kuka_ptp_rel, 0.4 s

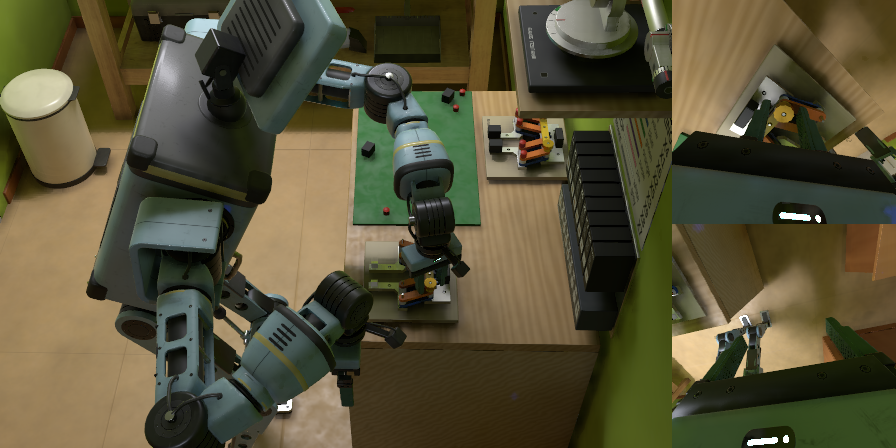R joints 108 87 -69 133 -80 101 -133, 329 -383 221, 0 0 -100, 0 -100 0, 110. L joints 109 -3 -98 75 -93 81 -165, 477 -87 73, 0 0 -100, -90 -44 0, 37. Torso joints 428. Base. Camera 417 -1182 1563, -7 64 -76, 100 5 -5

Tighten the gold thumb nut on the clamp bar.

L: PTP_REL {A1 0.02, A2 0.01, A3 0.06, A4 0.03, A5 0.06, A6 0.08, A7 -1.56}
L: GRIP(38.7)
